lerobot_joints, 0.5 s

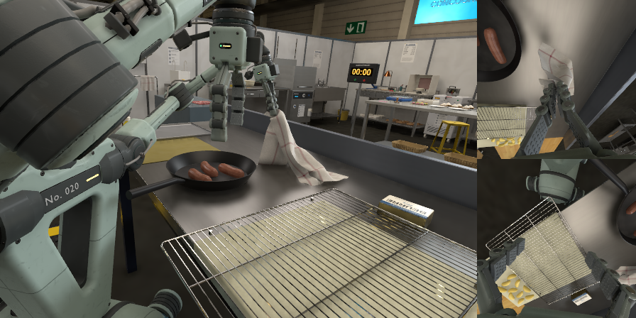R joints 126 8 -73 79 -56 115 -96, 405 52 1160, 0 0 -100, 0 100 0, 116. L joints -2 108 36 73 -76 109 153, 441 597 1126, 31 -3 -95, 33 94 8, 3. Torso joints 281. Camera 510 -400 1268, -18 93 -32, 98 20 5
{"right_j1.pos": 126.2, "right_j2.pos": 8.4, "right_j3.pos": -73.0, "right_j4.pos": 78.9, "right_j5.pos": -55.6, "right_j6.pos": 115.1, "right_j7.pos": -96.0, "right_grip.pos": 100, "left_j1.pos": -2.5, "left_j2.pos": 107.5, "left_j3.pos": 36.1, "left_j4.pos": 72.6, "left_j5.pos": -76.3, "left_j6.pos": 108.7, "left_j7.pos": 153.5, "left_grip.pos": 3, "t1.pos": 280.9}

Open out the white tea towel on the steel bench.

{"right_j1.pos": 126.7, "right_j2.pos": 7.2, "right_j3.pos": -75.4, "right_j4.pos": 76.0, "right_j5.pos": -53.9, "right_j6.pos": 112.1, "right_j7.pos": -93.4, "right_grip.pos": 66, "left_j1.pos": -2.7, "left_j2.pos": 107.8, "left_j3.pos": 36.1, "left_j4.pos": 72.3, "left_j5.pos": -76.2, "left_j6.pos": 108.7, "left_j7.pos": 153.4, "left_grip.pos": 5, "t1.pos": 279.7}
